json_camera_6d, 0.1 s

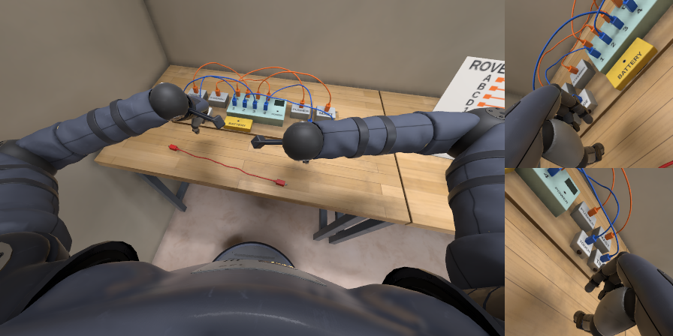R 167 -43 533, 32 50 81, 25 -87 44, 17, tips 15 24 125, 15 69 125, 7 43 74, -10 40 66, -22 39 59. L -174 -141 585, -24 40 89, -28 85 -45, 17, tips 15 -24 124, 16 -69 125, 6 -43 75, -10 -40 66, -21 -39 59. Base. Camera 1297, 0 -51 -86
{"right": {"position": [0.167, -0.043, 0.533], "rotation": [-0.914, -0.062, 0.401, 0.250, -0.865, 0.435], "gripper": 0.017, "thumb": [0.015, 0.024, 0.125], "index": [0.015, 0.069, 0.125], "middle": [0.007, 0.043, 0.074], "ring": [-0.010, 0.040, 0.066], "little": [-0.022, 0.039, 0.059]}, "left": {"position": [-0.174, -0.141, 0.585], "rotation": [0.931, 0.354, 0.092, -0.277, 0.847, -0.454], "gripper": 0.017, "thumb": [0.015, -0.024, 0.124], "index": [0.016, -0.069, 0.125], "middle": [0.006, -0.043, 0.075], "ring": [-0.010, -0.040, 0.066], "little": [-0.021, -0.039, 0.059]}, "base": [0.000, 0.000, 0.000]}

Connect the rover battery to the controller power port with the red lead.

{"right": {"position": [0.142, -0.031, 0.529], "rotation": [-0.865, -0.002, 0.502, 0.269, -0.847, 0.459], "gripper": 0.017, "thumb": [0.015, 0.024, 0.125], "index": [0.015, 0.069, 0.126], "middle": [0.007, 0.043, 0.074], "ring": [-0.010, 0.041, 0.065], "little": [-0.021, 0.039, 0.059]}, "left": {"position": [-0.205, -0.135, 0.583], "rotation": [0.880, 0.427, 0.207, -0.299, 0.838, -0.457], "gripper": 0.017, "thumb": [0.015, -0.024, 0.124], "index": [0.015, -0.069, 0.125], "middle": [0.006, -0.043, 0.074], "ring": [-0.010, -0.040, 0.066], "little": [-0.021, -0.039, 0.059]}, "base": [0.000, 0.000, 0.000]}
